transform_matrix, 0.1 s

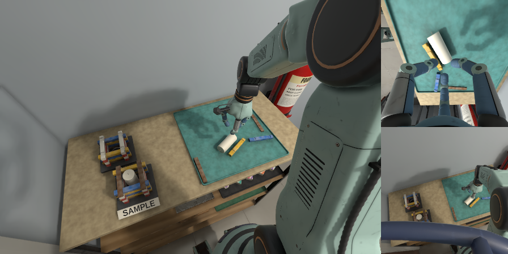R 378 -133 1010, 0 3 -100, 85 -53 -1, 31, tips 0 -24 147, 20 11 146, -20 12 146. Base. Head -22 51. Camera 43 182 1533, 59 -23 -77, -37 -93 0
matrix: 0.533 0.846 0.004 0.378 0.846 -0.533 0.032 -0.133 0.029 -0.013 -0.999 1.010; gripper: 0.031; thumb: 0.000 -0.024 0.147; index: 0.020 0.011 0.146; middle: -0.020 0.012 0.146
base: 0.000 0.000 0.000
head: -0.378 0.886

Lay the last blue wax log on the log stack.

matrix: 0.443 0.897 0.005 0.366 0.897 -0.443 0.013 -0.186 0.013 -0.001 -1.000 1.008; gripper: 0.030
head: -0.377 0.885
